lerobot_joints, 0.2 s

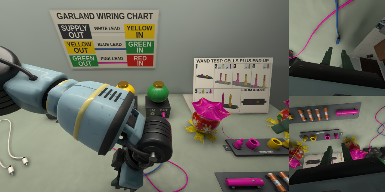R joints 134 80 -77 123 -82 97 -146, 427 -379 1022, 26 5 -97, -18 98 0, 30. L joints 139 6 -111 113 -74 95 10, 367 81 880, 0 50 -87, -100 1 0, 30. Torso joints 354. Base. Camera 220 0 1272, 82 0 -58, 0 -100 0
{"right_j1.pos": 133.8, "right_j2.pos": 80.4, "right_j3.pos": -77.4, "right_j4.pos": 123.2, "right_j5.pos": -82.3, "right_j6.pos": 97.3, "right_j7.pos": -146.2, "right_grip.pos": 27, "left_j1.pos": 139.3, "left_j2.pos": 6.3, "left_j3.pos": -111.0, "left_j4.pos": 113.4, "left_j5.pos": -73.9, "left_j6.pos": 95.3, "left_j7.pos": 10.0, "left_grip.pos": 27, "t1.pos": 354.1, "forward.pos": 0.0, "left.pos": 0.0, "turn_left.pos": 0.0}

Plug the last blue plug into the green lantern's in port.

{"right_j1.pos": 133.8, "right_j2.pos": 80.3, "right_j3.pos": -77.4, "right_j4.pos": 123.1, "right_j5.pos": -82.3, "right_j6.pos": 97.3, "right_j7.pos": -146.2, "right_grip.pos": 27, "left_j1.pos": 137.1, "left_j2.pos": 5.5, "left_j3.pos": -112.8, "left_j4.pos": 112.8, "left_j5.pos": -76.2, "left_j6.pos": 93.9, "left_j7.pos": 10.8, "left_grip.pos": 27, "t1.pos": 354.1, "forward.pos": 0.0, "left.pos": 0.1, "turn_left.pos": 0.0}
